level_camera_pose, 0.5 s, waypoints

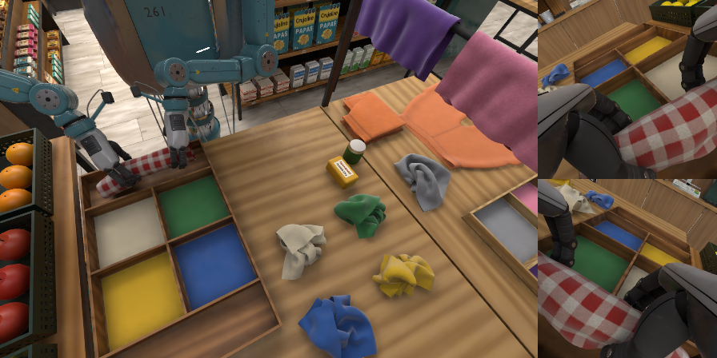R -344 555 365, 27 96 12, 42 0 -91, 44, tips 15 12 124, 21 72 125, 4 70 126. L -243 554 409, -27 96 -12, -42 0 91, 42, tips 15 -9 124, 22 -67 126, 4 -65 126. Base. Camera 1379, 3 85 53, 100 -4 0
R414639341527596512542500409044t500500500i500500500m500500500 L439638352473596488458500591042t500500500i500500500m500500500 B500500500

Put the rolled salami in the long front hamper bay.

R414642342527596512542499409029t502526495i499484496m500489496 L439642353473596488458500591027t502471496i499518494m501510497
